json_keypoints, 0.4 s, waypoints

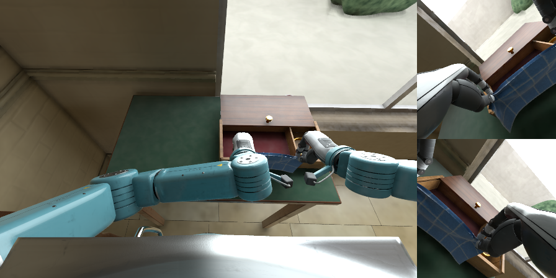R 373 -284 972, 18 0 -98, 98 -1 18, 0, tips 15 32 124, 21 46 124, 3 44 124. L 370 -97 969, 18 -1 -98, -98 1 -18, 0, tips 17 -46 122, 21 -60 124, 3 -47 123. Base. Head 0 57. Camera 107 0 1458, 55 0 -83, 0 -100 0
{"right": {"points": [352.3, -283.8, 1090.2, 363.6, -283.4, 970.3, 383.3, -283.6, 973.8], "thumb": [15.3, 31.8, 124.1], "index": [21.1, 45.8, 124.1], "middle": [3.2, 43.8, 123.6]}, "left": {"points": [348.8, -96.2, 1087.2, 360.1, -96.9, 967.3, 379.7, -97.1, 970.8], "thumb": [17.3, -46.2, 122.0], "index": [20.5, -59.9, 123.8], "middle": [3.3, -47.5, 123.5]}, "base": [0.0, 0.0, 0.000], "head": [-0.001, 0.987]}

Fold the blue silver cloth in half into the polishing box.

{"right": {"points": [354.0, -283.9, 1087.1, 365.2, -283.5, 967.2, 385.0, -283.7, 970.8], "thumb": [18.2, 59.9, 113.0], "index": [18.8, 28.4, 115.4], "middle": [5.2, 37.4, 119.2]}, "left": {"points": [349.5, -97.0, 1084.5, 360.7, -96.8, 964.6, 380.4, -97.0, 968.1], "thumb": [18.1, -67.1, 111.2], "index": [20.2, -47.3, 119.5], "middle": [4.5, -41.4, 119.9]}}
